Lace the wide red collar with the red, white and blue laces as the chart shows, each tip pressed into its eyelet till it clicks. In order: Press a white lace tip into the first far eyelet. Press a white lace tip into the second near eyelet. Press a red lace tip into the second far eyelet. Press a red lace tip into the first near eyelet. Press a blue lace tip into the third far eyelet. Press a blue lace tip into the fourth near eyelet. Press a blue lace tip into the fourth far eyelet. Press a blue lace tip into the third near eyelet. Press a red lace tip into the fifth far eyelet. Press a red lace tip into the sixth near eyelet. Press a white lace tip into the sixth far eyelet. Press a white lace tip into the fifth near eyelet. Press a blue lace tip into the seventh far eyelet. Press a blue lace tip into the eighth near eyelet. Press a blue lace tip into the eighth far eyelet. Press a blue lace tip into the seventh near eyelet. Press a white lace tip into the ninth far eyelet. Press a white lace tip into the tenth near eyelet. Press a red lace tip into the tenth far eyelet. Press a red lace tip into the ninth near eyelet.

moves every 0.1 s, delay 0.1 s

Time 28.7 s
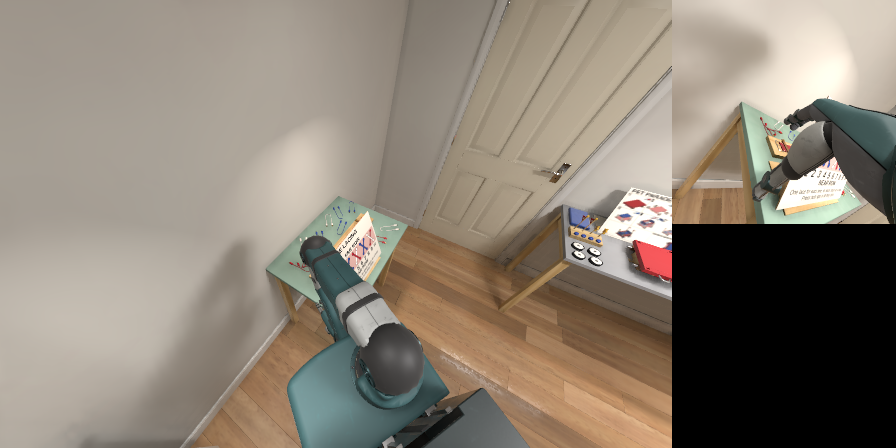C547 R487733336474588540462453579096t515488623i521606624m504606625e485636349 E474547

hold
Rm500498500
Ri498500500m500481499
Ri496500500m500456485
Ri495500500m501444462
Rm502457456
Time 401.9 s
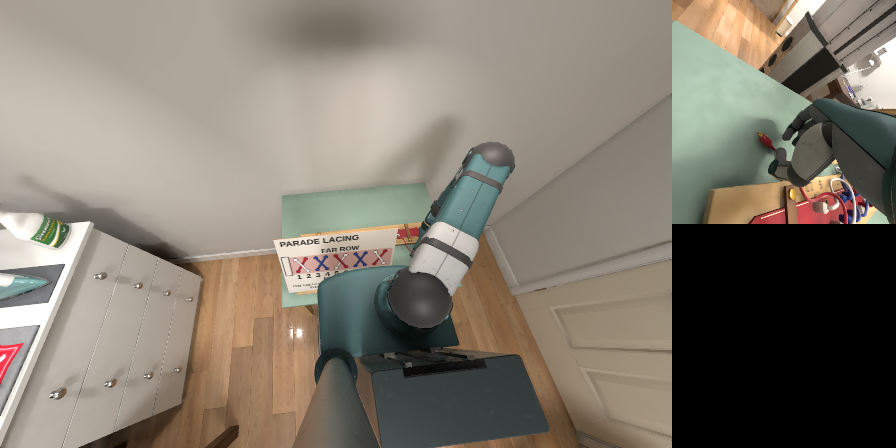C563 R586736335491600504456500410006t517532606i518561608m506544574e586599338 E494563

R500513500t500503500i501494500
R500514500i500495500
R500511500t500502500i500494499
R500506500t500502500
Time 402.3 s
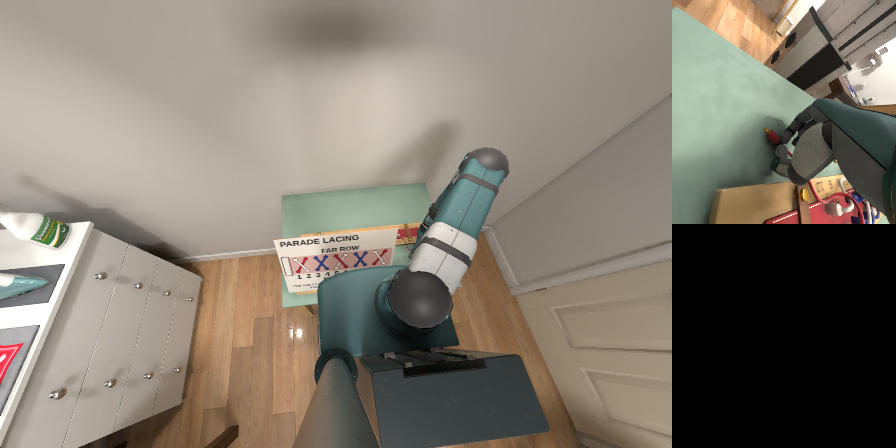C563 R586741335491600504456500410000t517536606i519555608m506544574e586604339 E494563

Rt500503500i501495499
Rt500503500
Rt500504500i500496499
Rt500505500i501495499
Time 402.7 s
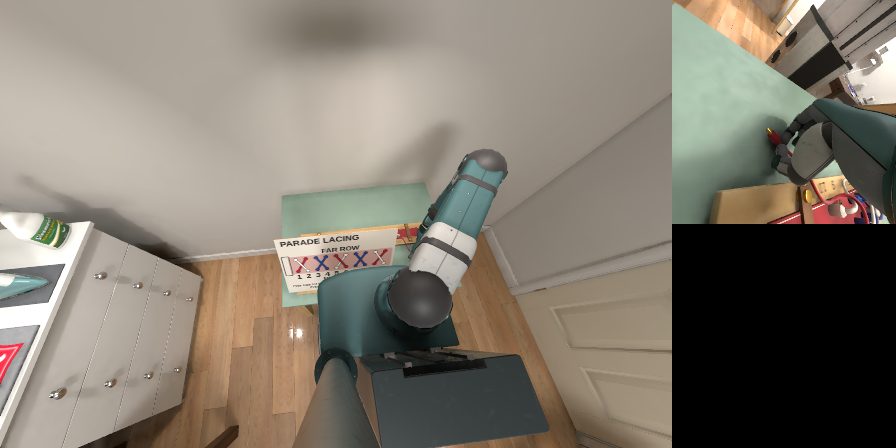C563 R586742335491600504456500410000t517537607i519552608m506544574e586605339 E494563

Rt500502499i500498499
Rt501505497i501495497m500500498
Rt501508495i501492495m500500497
Rt501509495
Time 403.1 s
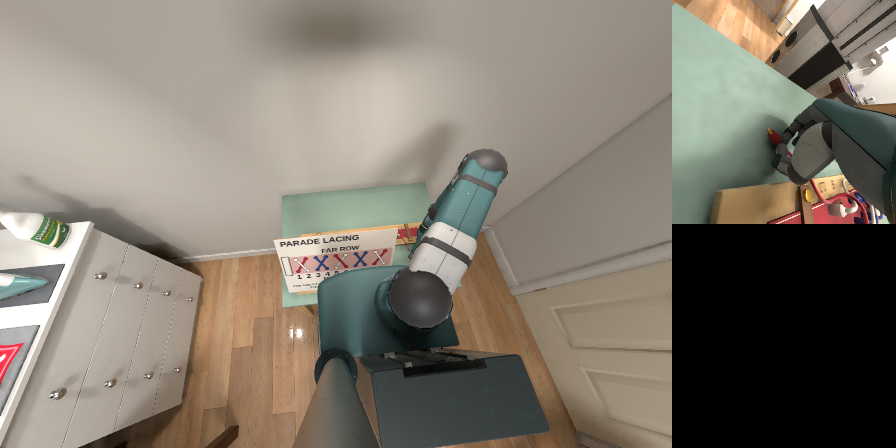C563 R586742335491600504456500410000t518538607i519552608m506544574e586605339 E494563

Rm500500497
Rm500500497
R500500500m500500497
R500498500m500500497
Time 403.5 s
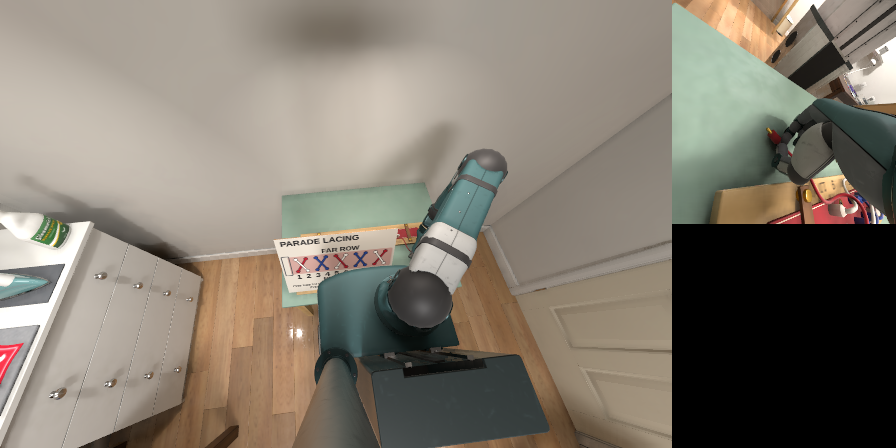C563 R586742335491600504456500410000t518538607i519552608m507544570e586605339 E494563

R501493500t501507496m500500497
R501487500t500505497i501495497m500500497
R500482500t500504498i501496498m500500497
R500480500
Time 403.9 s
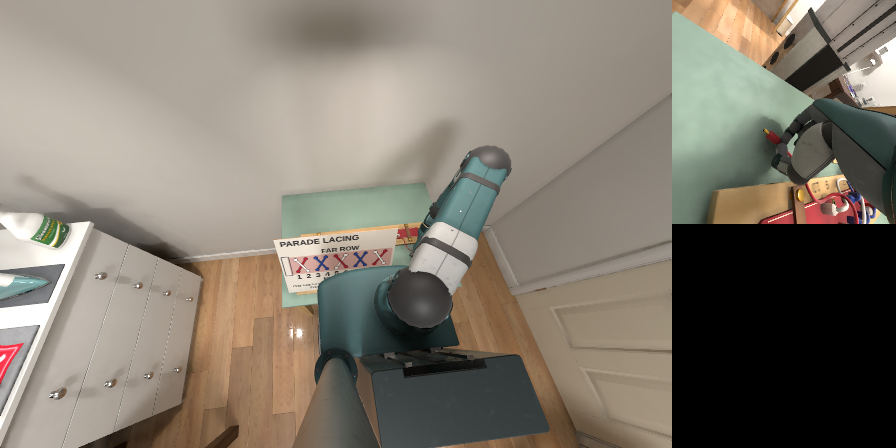C563 R586738335491600504456500410000t518538607i519552608m507544566e586602338 E494563

R499487500
R500495500
hold
Rt500505497
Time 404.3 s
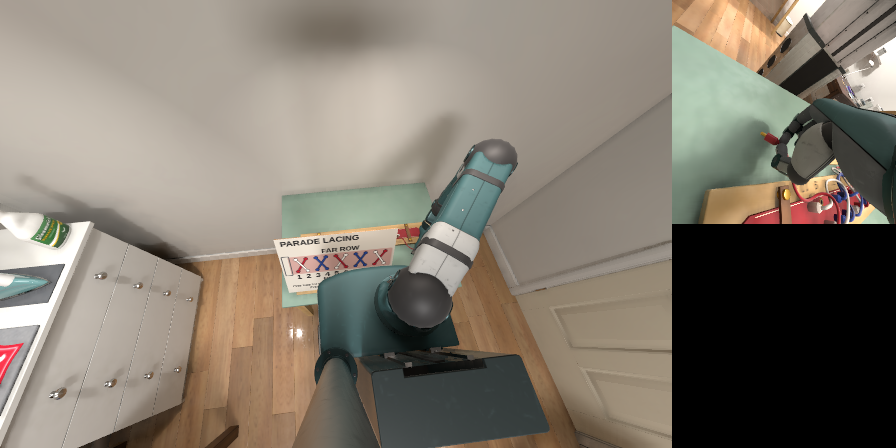C563 R586734335491600504456500410000t518538607i520552608m507544565e586597338 E494563

hold
R499498500i500495497
R497487504500496502500m500501499
R494472509500491506500i501495497
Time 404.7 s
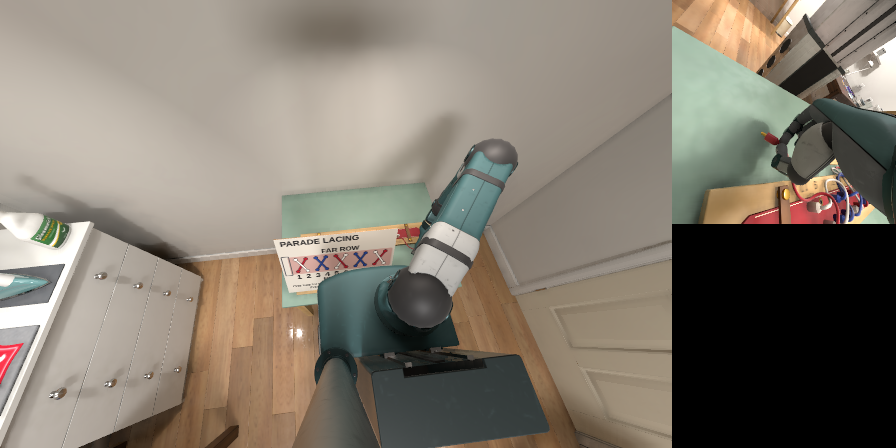C563 R586733335491600504456500410000t518538607i519552608m507544565e586596338 E494563

R490454514499484512500t500506497m500501499
R484443518499478517500i501494496m500500499
R475441523499473520500t500507496i501493496
R465447525498470521500t501508496
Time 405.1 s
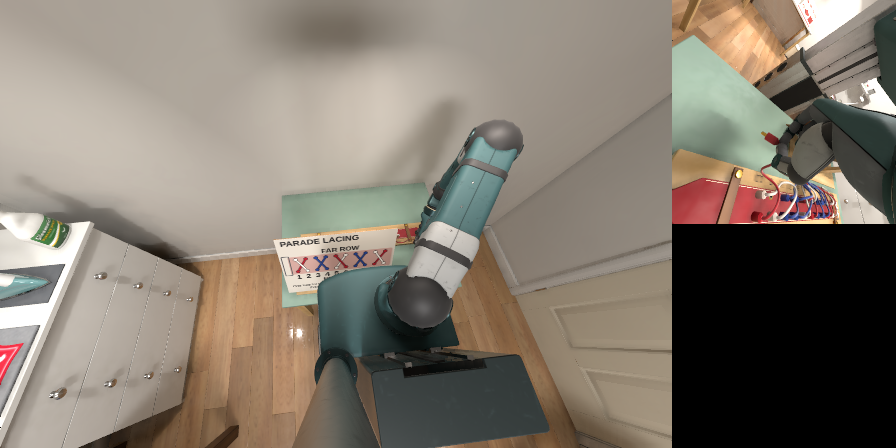C563 R580713341472596499482494402000t518538607i519552608m507545563e579585338 E494563

R458458523497469522500t501509495i502492495
R456473516496470523500
R465508498496475523500
R477542482496481524500
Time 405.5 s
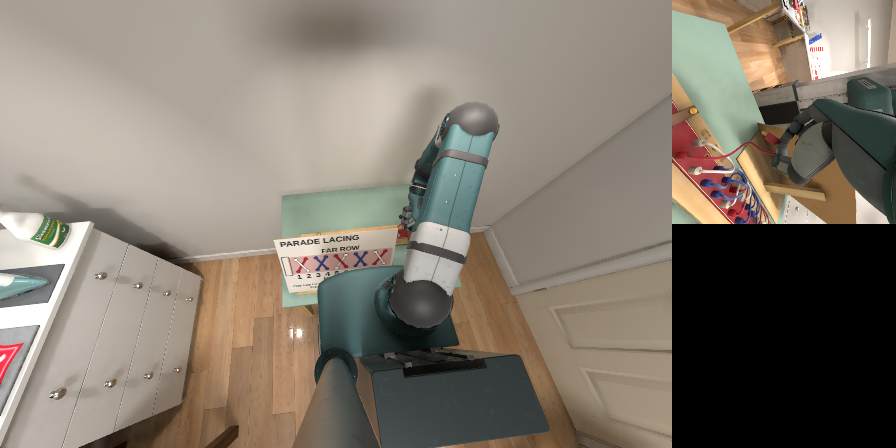C563 R564698348452585481522491403000t518538607i519551608m507545563e565578342 E494563

R490554489496485523500
R498547508497488521500
R501535517498492515500
R503524516499496508500
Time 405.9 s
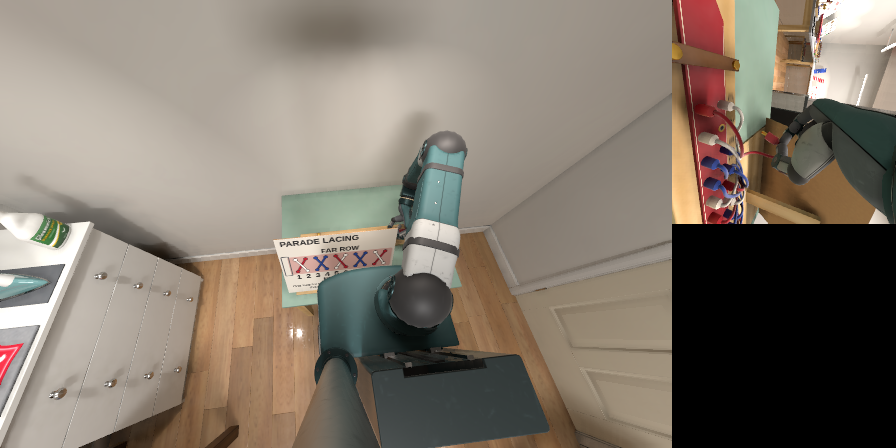C563 R556717346432562461549498413000t518538607i519551608m507545563e563601349 E494563

R504512510500499504500
hold
Rt500507496i501493496
Rt500505497i501495497
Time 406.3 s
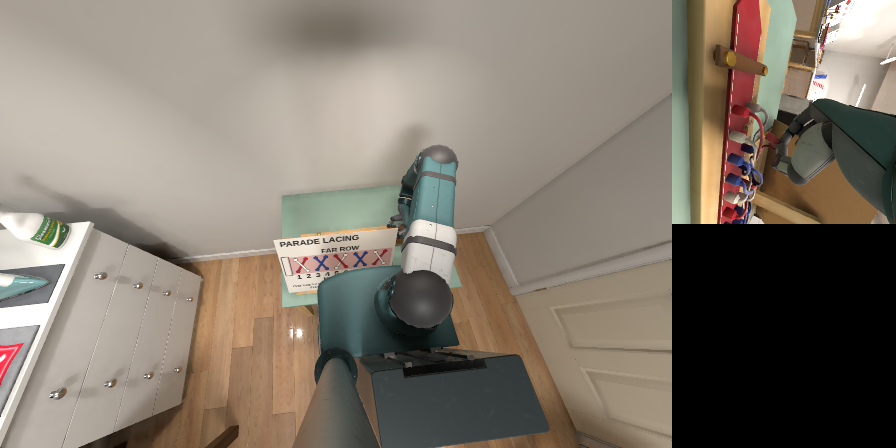C563 R557721350430558459551500414000t518538607i519551608m507545563e564612350 E494563

R500500500t500504498i501496498
Rm500500501
hold
Rm500500502
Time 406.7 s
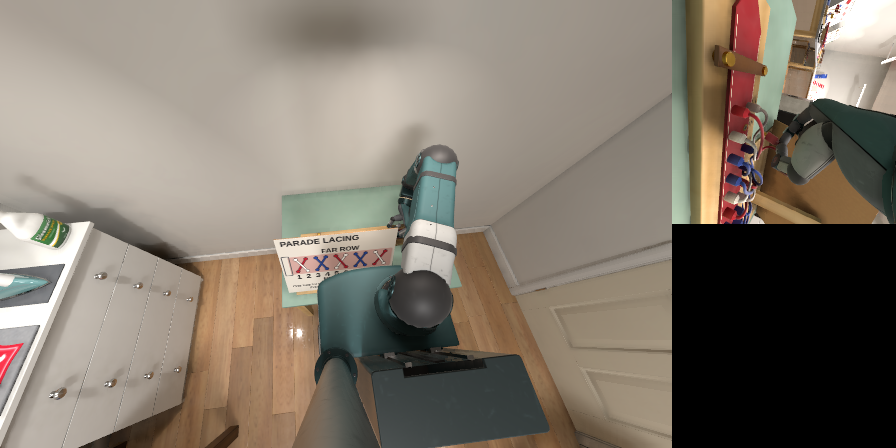C563 R557721350430558459550500414000t518538607i519552608m507545563e564612350 E494563

hold
R500502500t500505497i501495497
R499505501500500500500m500500499
R498509501
R498513500
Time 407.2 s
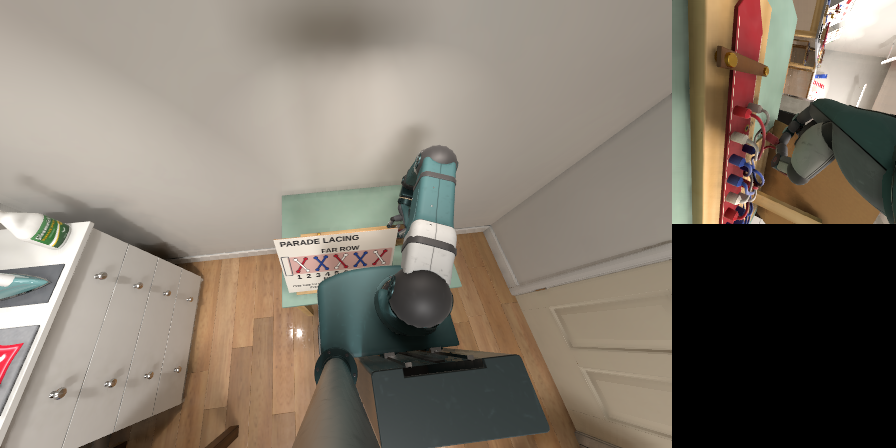C563 R557722350430558459551500414000t518538607i520551608m507545565e564613350 E494563

R499512500
R500507500500500500500m500500499
hold
hold
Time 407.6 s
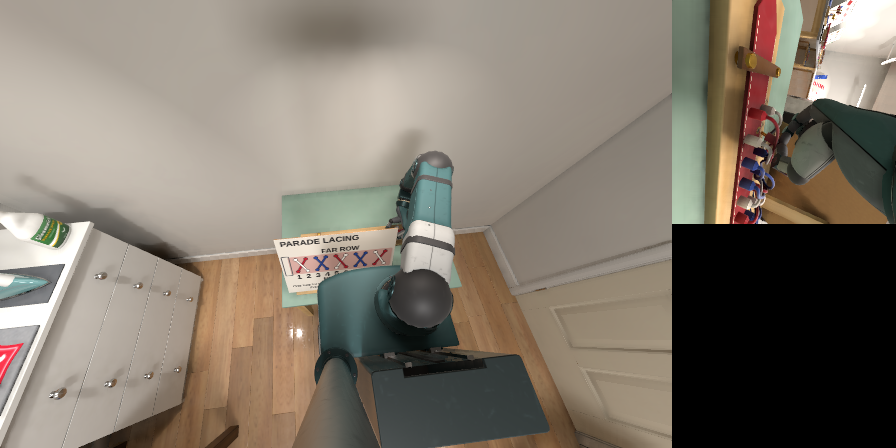C563 R557726350430558458551500414000t518538607i520551608m507545564e563617350 E494563

hold
R501500500
R501501500
R501503499
R501503499
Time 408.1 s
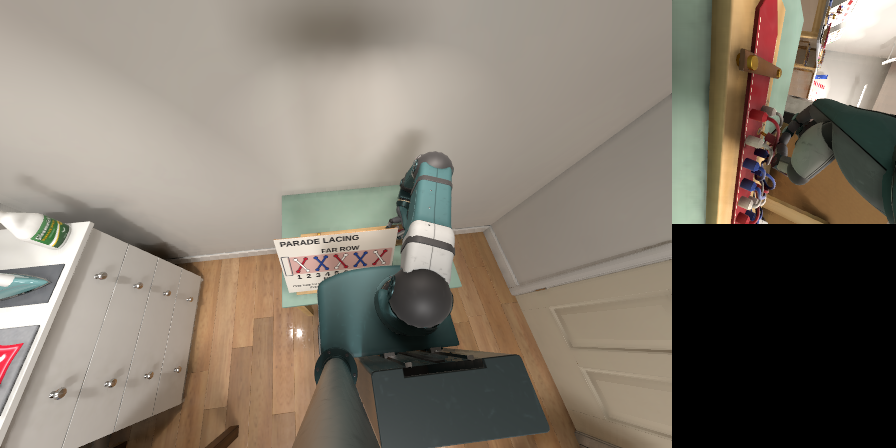C563 R557726350430558459551500414000t518538607i520551608m507545563e564618349 E494563

R500503500
R500502500
R500502500
Ri500496498
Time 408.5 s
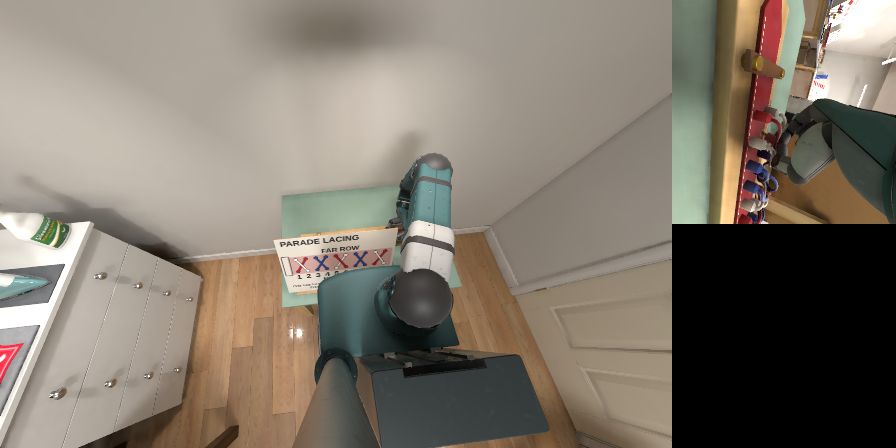C563 R557728350430558459551500414000t518538607i520551608m507545563e564619349 E494563

R501502501m500500501
R502501501500501500500i500496497
R504501501
R504501502m500500501
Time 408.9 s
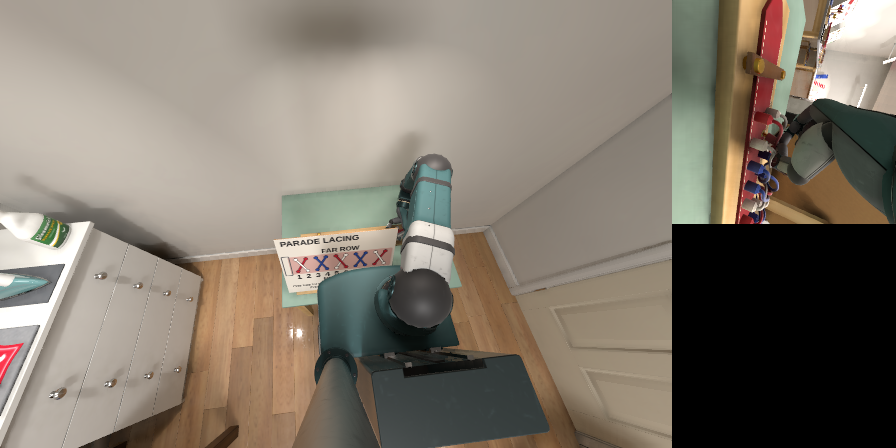C563 R558728350430558459550500414000t518538607i519552608m507545564e564619349 E494563

R504501502500501500500i501495497
R504501502t500506497i501494497
R505501501500501500500
Rt501507497i502493496
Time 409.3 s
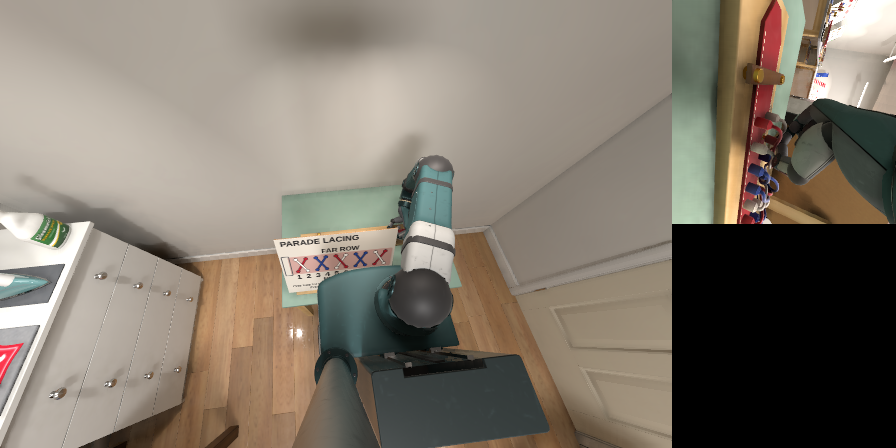C563 R559728351429558460549500413000t518538607i519552608m507545564e565620349 E494563

R501501500t501507496
R500501500500500500500t500508496i501492495m500500499
Rt500508496
hold
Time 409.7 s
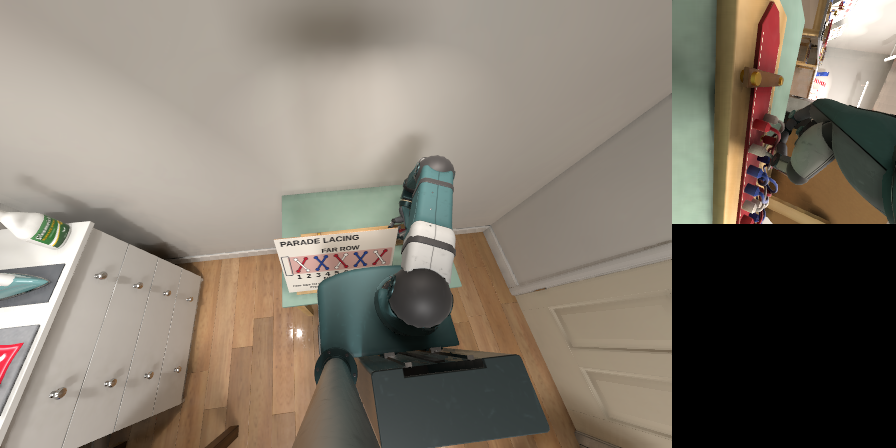C563 R560728351429558461548500413000t519538607i522552608m507545564e566620349 E494563

Rm500500499
hold
R499502499
R498503499
R497504499500499500500
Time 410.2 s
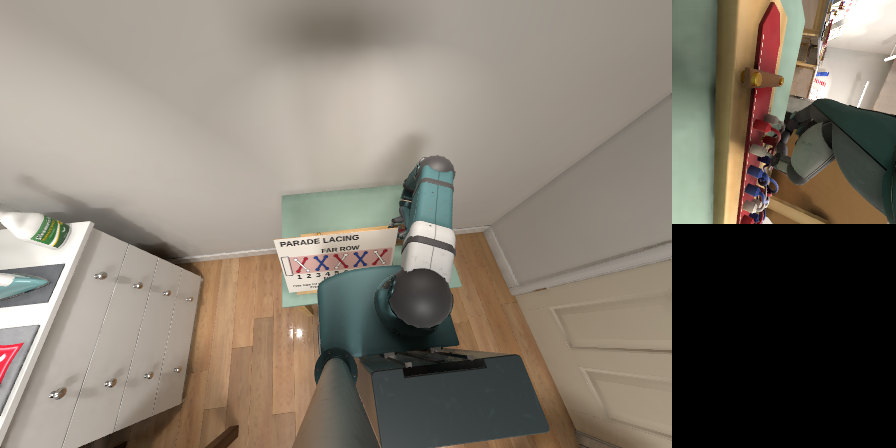C563 R560728351429558461549500413000t519538607i521552608m507545563e566620349 E494563

R497505499
R499506499
R500506499
R500507500
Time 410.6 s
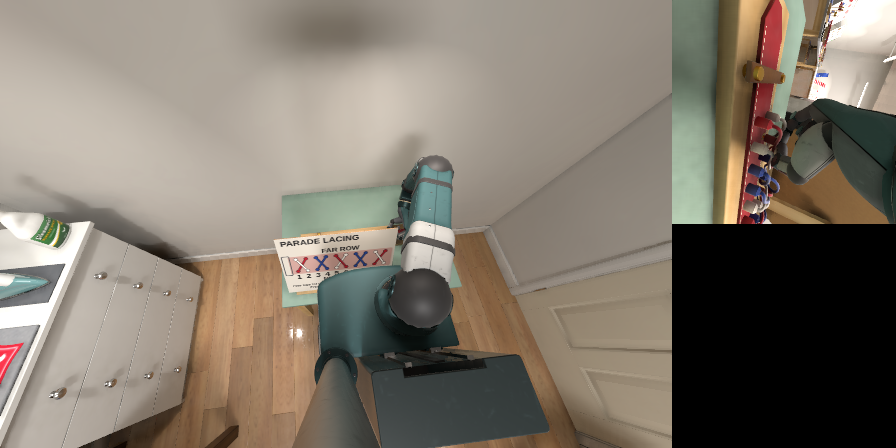C563 R559728351429559460549500413000t519538606i521552608m507545563e565620349 E494563

R500506500
R500505501
R501506501
hold
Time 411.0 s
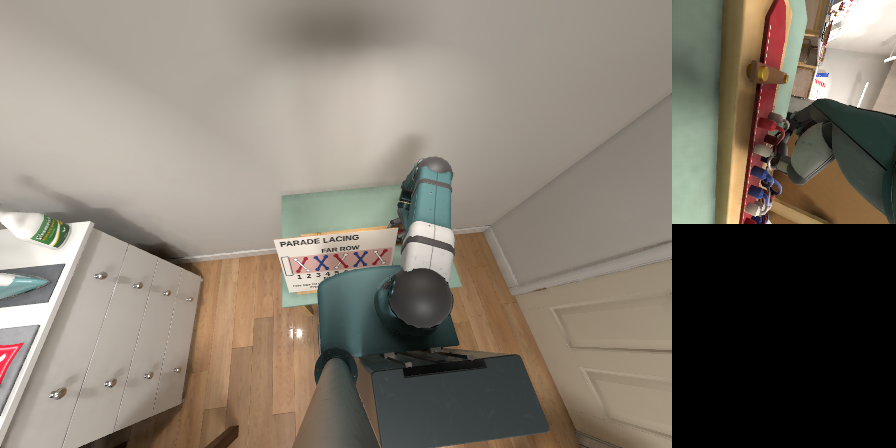C563 R559730350429558460549500413000t519538606i521552608m507545563e565621349 E494563

hold
R500501502
hold
R500501501
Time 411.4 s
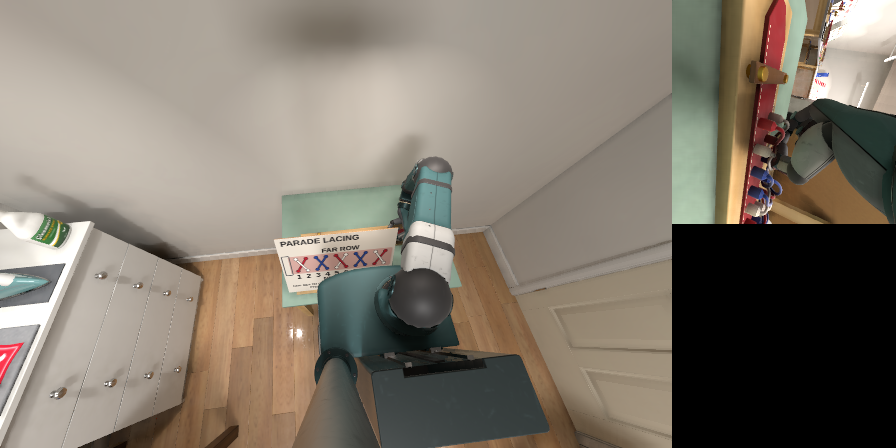C563 R559730350430559460549500413000t519539606i521552608m507545563e565621349 E494563

hold
hold
hold
R500501501t499506497i499493496m500500501
R500500501t499497500i498501498m500499505
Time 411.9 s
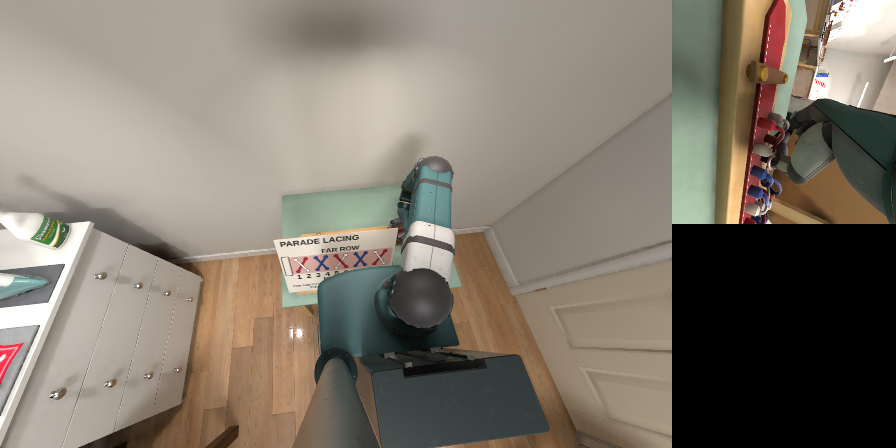C563 R559729350429558460549500413000t519539606i521552608m507545563e565621349 E494563

R500498501t499489501i498512499m499501507
R500496500t500487500i498518499m499499510
R501492501t500487501i498517500
R504488502500501500500i498509500
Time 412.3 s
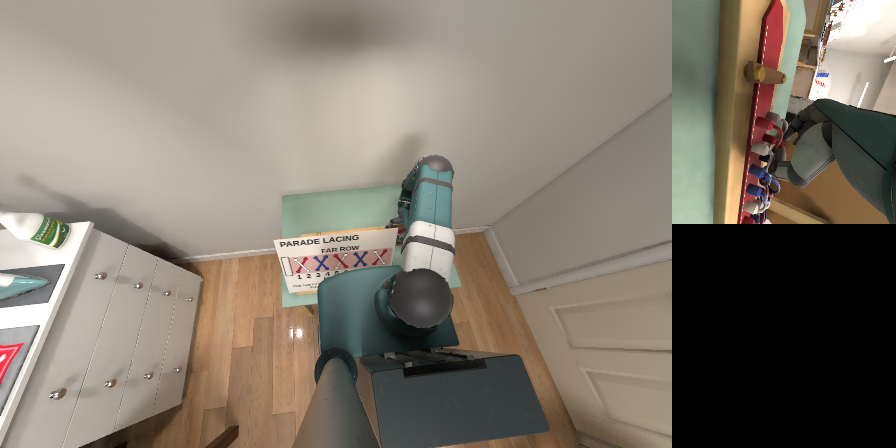C563 R559728350429559460549500413011t517528607i518565607m506544572e565620349 E494563

R506481503t499497499
R501475503
R473470502502492497500t499500499i500499500
R442468499504484494500
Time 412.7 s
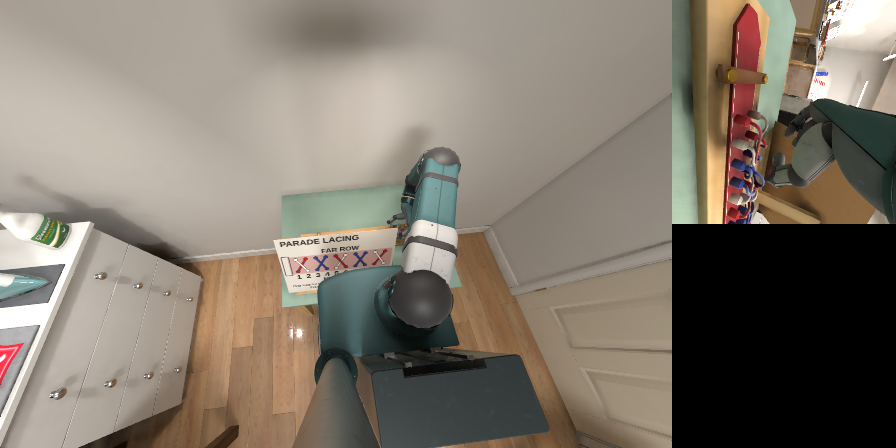C563 R559720351430559460549500413018t517524606i517571607m506543574e566613349 E494563

R428468497504480493500
R433472496504481494500
R451478497504485496500
R468485498503490498500
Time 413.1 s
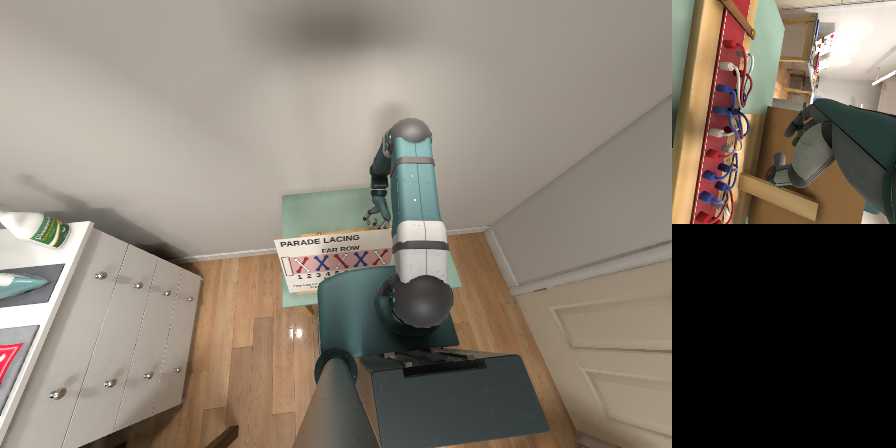C563 R533708350448568448571500429018t517524606i517570607m506543574e541594351 E494563

R485492499
R496498501500498500500
hold
hold
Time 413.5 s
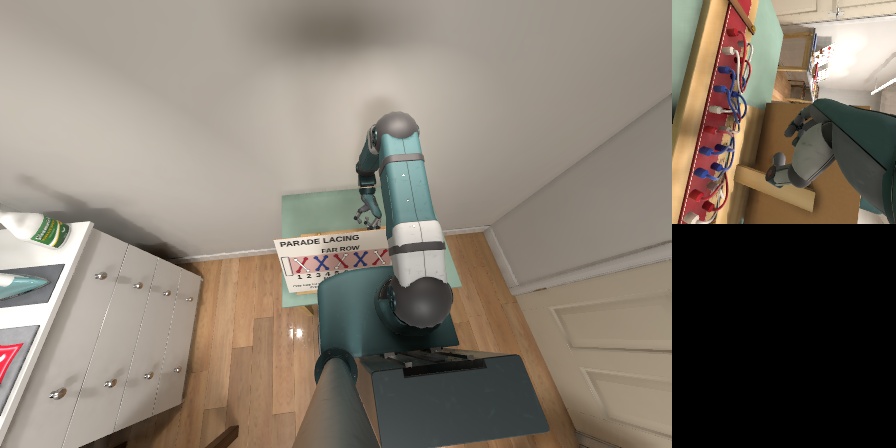C563 R526705350453570446575500434018t517524606i517570607m506543574e532589350 E494563

hold
hold
R490507497503499497500t501505500i501495500
R479516494506497493500
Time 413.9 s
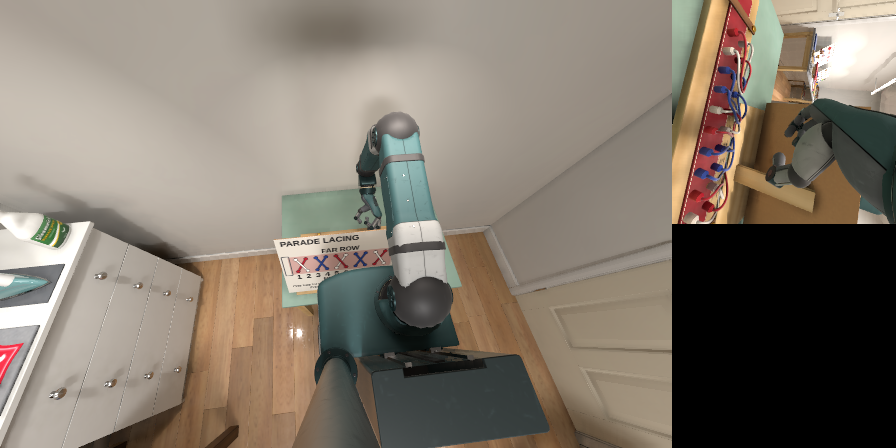C563 R526705350453570446575500434018t517524606i517570607m506543574e532589350 E494563

R466526491511497489500
R458532490515497486500i500495500
R457532489516498487500t500501500i500495500
R462528490515499490500t499497500
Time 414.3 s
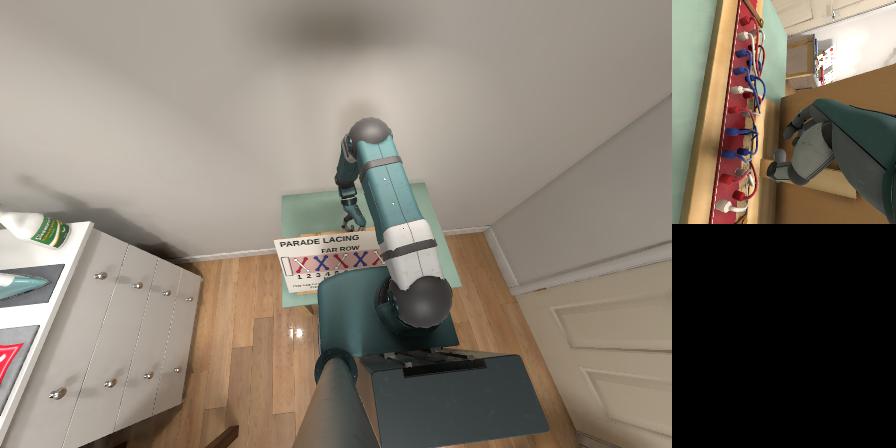C563 R514715347466583455578498437010t517529606i518565607m506543574e518591348 E494563

R472521493512499493500i501495500
R482514495507499497500t500497500i501495500
R492507498503500499500i500495500
R499503500i500495500
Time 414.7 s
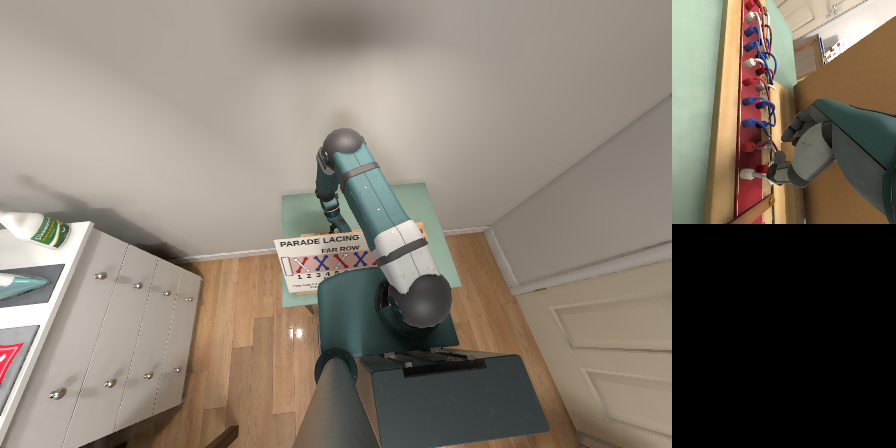C563 R501726344477593470579500439010t517526606i519558608m506543574e504594343 E494563

Ri500495500
Ri501495500
Rt500501500i500499499
R500499500500500500500t500504499i500498498m500500499
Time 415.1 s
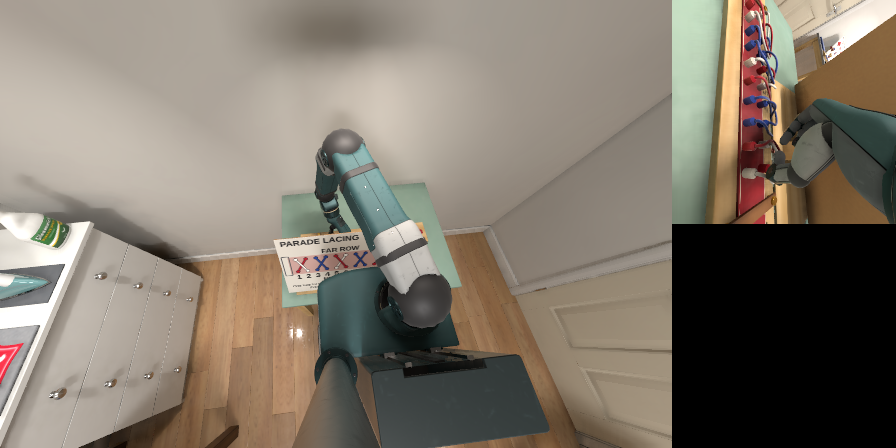C563 R501726344477593470579500439007t517526606i519553608m506543574e503594343 E494563

Rt500505500i500498500m500500501
Rt500505500
Rt500504501m500500501
Rt500505500
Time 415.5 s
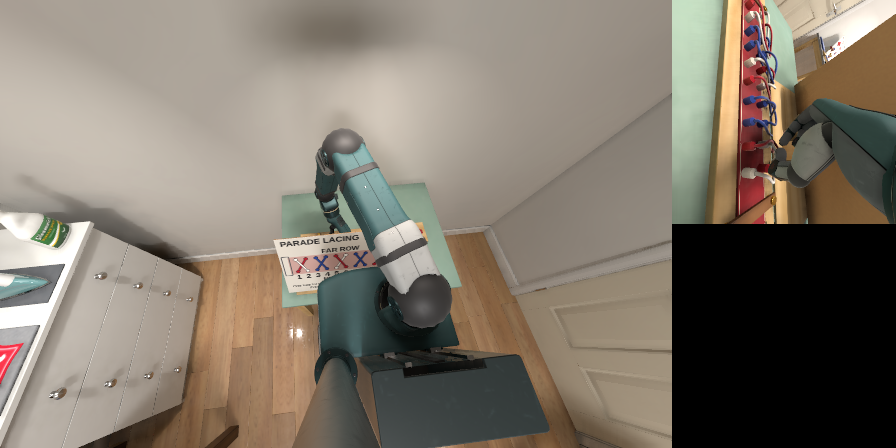C563 R501726344477593470579500439001t517531606i519552608m506543574e503594343 E494563

Rt500505500
R500501500t500505500
Rt500505500
R500501500t500505500
